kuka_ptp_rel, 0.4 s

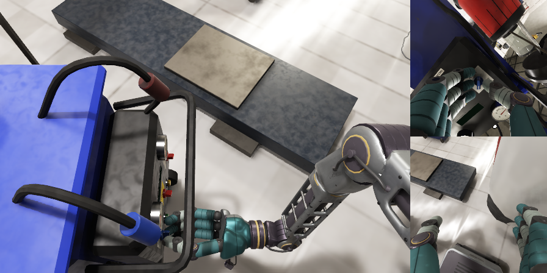R joints 16 72 26 131 23 -57 29, 580 66 776, 53 25 -81, 38 -92 -4, 202, tips 0 -119 232, 37 116 235, 0 116 235, -37 116 235. L joints 44 92 -25 89 85 -81 -121, 52 798 689, -59 81 1, -55 -40 73, 21, tips 0 25 232, 37 -21 234, 0 -24 234, -37 -21 234. Torso joints 150. Camera 7 652 1598, 37 25 -89, 57 -82 0

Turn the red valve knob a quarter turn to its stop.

L: PTP_REL {A1 -1.88, A2 -0.01, A3 1.86, A4 0.92, A5 1.60, A6 -1.61, A7 8.12}
L: GRIP(26.7)
L: SET_ring({ring_x 0.0, ring_y -1.0, ring_z 0.4})
